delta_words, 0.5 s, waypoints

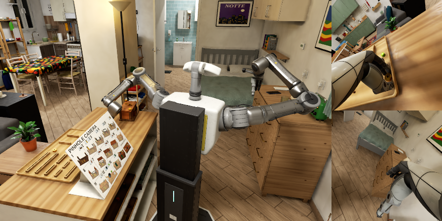R 609 481 1350, 0 100 0, 49 0 87, 104, tips 9 -10 133, 25 112 135, 7 113 135, -11 113 131. L -449 785 1292, 0 100 0, 100 0 1, 30, tips 15 -28 134, 26 -74 136, 7 -74 136, -11 -44 72. Base. Camera 808, 0 42 91, 100 0 0

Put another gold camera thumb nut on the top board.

R right 0 L up 1 tipaway 0 close 12t501495501i500507500m500506500r500500500 B500500500
